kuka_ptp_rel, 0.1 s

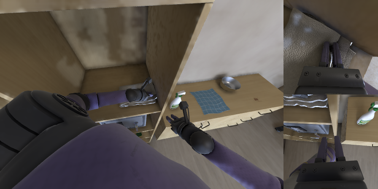R joints 46 39 -91 116 14 -39 -136, 296 26 1301, 43 61 -66, 82 -58 0, 17. L joints 11 48 -42 92 18 -22 -150, 392 198 1249, 75 -25 -62, -34 -94 -3, 8. Torso joints 835. Head 35 55. Camera 75 43 1748, 47 33 -82, 57 -82 0

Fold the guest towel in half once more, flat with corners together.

L: PTP_REL {A1 -0.03, A2 -0.04, A3 0.03, A4 0.06, A5 -0.07, A6 -0.09, A7 0.04}
L: GRIP(5.4)
